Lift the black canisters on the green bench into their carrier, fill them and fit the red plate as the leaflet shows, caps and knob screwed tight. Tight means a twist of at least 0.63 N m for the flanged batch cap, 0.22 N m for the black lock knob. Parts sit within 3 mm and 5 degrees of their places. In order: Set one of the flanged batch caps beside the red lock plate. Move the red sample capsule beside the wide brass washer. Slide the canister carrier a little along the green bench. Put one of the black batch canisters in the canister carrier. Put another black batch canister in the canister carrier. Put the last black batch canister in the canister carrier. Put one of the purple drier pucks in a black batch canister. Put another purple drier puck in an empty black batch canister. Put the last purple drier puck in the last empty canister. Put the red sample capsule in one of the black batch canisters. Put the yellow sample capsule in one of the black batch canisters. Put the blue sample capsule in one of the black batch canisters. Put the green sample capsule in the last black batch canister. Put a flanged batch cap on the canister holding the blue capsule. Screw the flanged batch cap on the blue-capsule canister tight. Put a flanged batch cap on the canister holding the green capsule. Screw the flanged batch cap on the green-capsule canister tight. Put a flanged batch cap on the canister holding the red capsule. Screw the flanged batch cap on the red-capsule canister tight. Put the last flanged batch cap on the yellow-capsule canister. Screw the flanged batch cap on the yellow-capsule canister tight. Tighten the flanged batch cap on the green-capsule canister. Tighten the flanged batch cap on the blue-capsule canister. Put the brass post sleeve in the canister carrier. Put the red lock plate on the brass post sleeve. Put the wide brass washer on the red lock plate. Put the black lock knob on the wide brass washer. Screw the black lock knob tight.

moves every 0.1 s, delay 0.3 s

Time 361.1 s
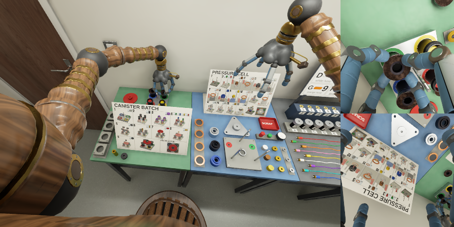C555 R605619386500600500405500531195t500390679i609500679m500609679r391500679e641589297 L489695435506598481524480405036t500524674i532498677m497468676r465502679e426588370

L499523492501521501500
L498523492501521501500t500486493i473507485
L497523493501521500500
L497523493501521500500
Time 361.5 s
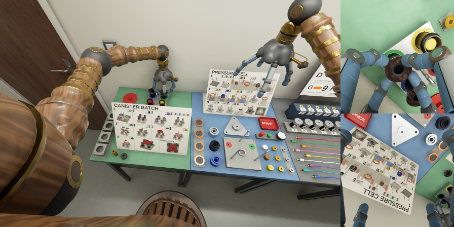C555 R605619386500600500405500531195t500390679i609500679m500609679r391500679e641589297 L489695434500598480499480402036t500524674i528492675m489468676r463507679e430587371

L497522493501520500500e507508499
L496522494502516500500
L496522495502512500500
L496522495502510499500
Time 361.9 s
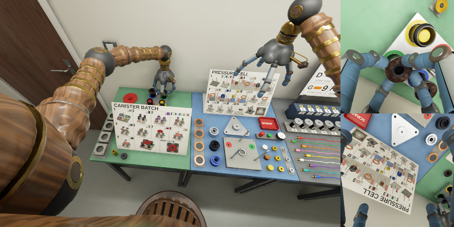C555 R605619386500600500405500531195t500390679i609500679m500609679r391500679e641589297 L489695434494598480472480406036t500524673i525490674m486468676r462510680e433587372

L496522495502509499500
L496522495501509499500
L496522496501509499500
L496522496502513499500
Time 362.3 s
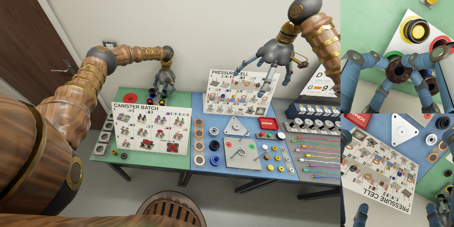C555 R605619386500600500405500531195t500390679i609500679m500609679r391500679e641589297 L488695434491598482459480411036t500524673i525491674m486468676r462510680e433586372

L496522495502518499500
L496522496501521499500
L496522496501520498500e501507499
L496522496502516498500
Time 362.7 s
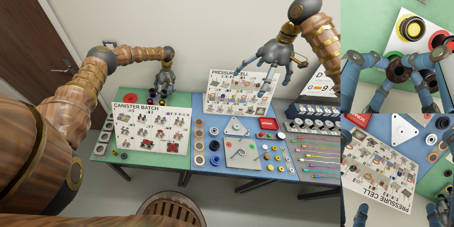C555 R605619386500600500405500531195t500390679i609500679m500609679r391500679e641589297 L488695434488598483447479418036t500524673i525491674m486468676r462510680e434586372

L497522496502511498500
L497522496501509498500
L497522496501509498500
L497522496501509498500
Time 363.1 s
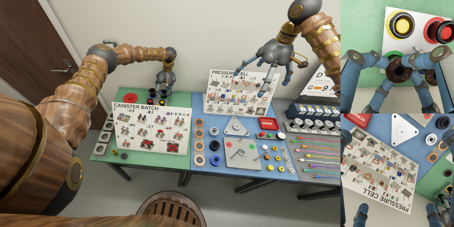C555 R605619386500600500405500531195t500390679i609500679m500609679r391500679e641589298 L488695434484598486429479432036t500524673i525491674m487468676r462510680e434585373

L497522496501508497500
hold
hold
L498515500501496498500
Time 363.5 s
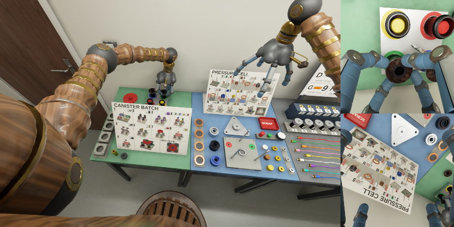C555 R605619386500600500405500531195t500390679i609500679m500609679r391500679e641589297 L488695433483598487423479439036t500524673i525491674m487468676r462510680e434584373

L499509503501488498500
L500502505501486497500
L500497506502487497500t500489495i478504489m504523489r530495486
L500497504502492498500t500495498i490499496m499508497r509499497
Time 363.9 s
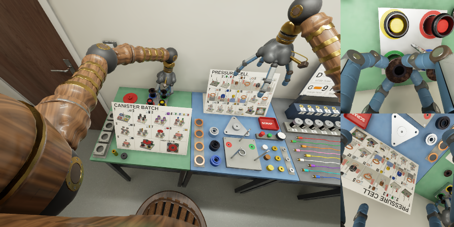C555 R605619386500600500405500531195t500390679i609500679m500609679r391500679e641589297 L488695434483598486427478435037t500525674i527493675m490469676r463510680e435585372

Lt500499498i497497498m496499499r498502500
Lt500500499i498497498m496498499r497501500
L500498500t500501499i499498498m497498498r497501499
L499498500502500499500t500502500i500499499m498499499
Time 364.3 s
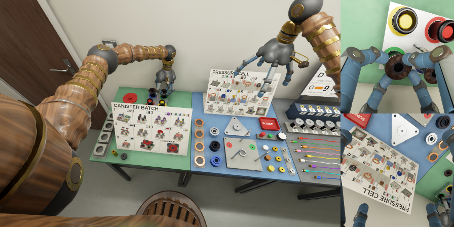C555 R605619385500600500405500531195t500390679i609500679m500609679r391500679e641589295 L488694434487598483438478425038t500526675i531496677m494469678r464509680e435585370

Lt500507501i505501500m500495500r494498500
Lt500511503i509504501m505494501r496495500
Lt500510504i510505502m507495502r498493500
Lt500507503i508506502m507497501r501494499
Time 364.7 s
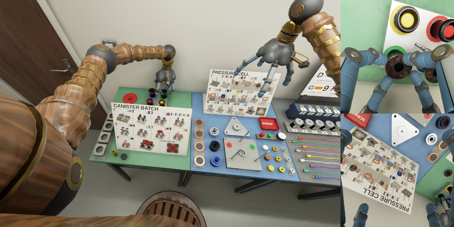C555 R605619384500600500405500531195t500390679i609500679m500609679r391500679e641589295 L488694434488598485437481424043t500528674i532493676m490465677r461510679e433585370

L500498498i503503502m504498501e510500502
L500489498t500502501m503499501r501498500
L501479498500499500500r500498500
L501477494501497500500m501499500
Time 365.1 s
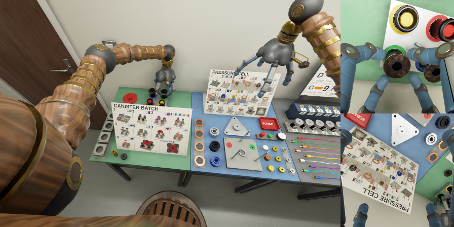C555 R605619384500600500405500531195t500390679i609500679m500609679r391500679e641589295 L488694434488598485437481424061t500540678i542499678m498460678r458502679e433584371

L504480487501495499500
L509487475502490498500e485490499
L514493464503484498500e482492498
L517500457503480497500e480497496
